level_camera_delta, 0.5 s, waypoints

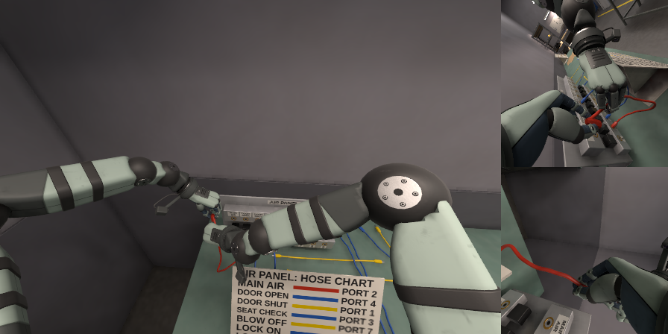R -105 496 324, 0 74 67, -99 -9 11, 0, tips 13 35 105, 20 42 105, 5 39 106, -8 35 50. L -124 450 358, 6 100 7, -100 5 4, 3, tips 13 -28 104, 14 -49 105, 5 -37 60, -8 -34 53. Base. Camera 1598, 0 58 82, 100 0 0

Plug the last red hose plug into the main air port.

R500500500t500507498i499499499m500496498r500500500 L500500501502500499498t501489497i501511496m500499493r500500496 B500500500
